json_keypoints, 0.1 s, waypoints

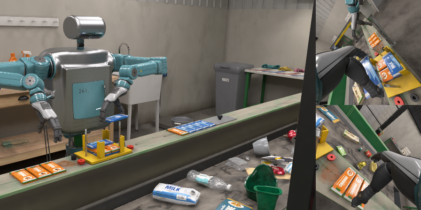R 433 -401 141, 2 -9 -100, 100 0 2, 96, tips 15 -26 115, 21 120 115, 4 120 117. L 447 -97 168, 10 -1 -100, -15 99 -2, 96, tips 15 20 118, 21 -111 121, 4 -110 123. Base. Camera 1644 -1040 593, -68 70 -23, 71 70 3
{"right": {"points": [430.2, -391.1, 260.4, 374.6, -401.4, 139.7, 490.6, -401.5, 142.0], "thumb": [15.4, -26.4, 115.2], "index": [21.4, 119.8, 115.2], "middle": [4.0, 120.3, 116.7]}, "left": {"points": [435.3, -96.1, 287.9, 438.3, -39.3, 167.4, 455.2, -154.1, 169.6], "thumb": [15.1, 20.0, 118.5], "index": [21.4, -111.0, 120.9], "middle": [3.9, -110.3, 122.7]}, "base": [0.0, 0.0, 0.000]}

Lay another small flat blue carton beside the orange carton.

{"right": {"points": [430.8, -395.0, 272.9, 374.5, -405.8, 152.6, 490.5, -405.7, 154.2], "thumb": [14.7, -27.3, 114.1], "index": [21.4, 120.3, 115.0], "middle": [4.1, 120.0, 116.2]}, "left": {"points": [430.9, -10.8, 284.9, 414.5, 43.7, 164.4, 467.4, -59.6, 166.4], "thumb": [15.2, 16.1, 119.8], "index": [21.3, -106.8, 122.7], "middle": [3.9, -108.0, 122.9]}, "base": [0.0, -0.4, 0.000]}
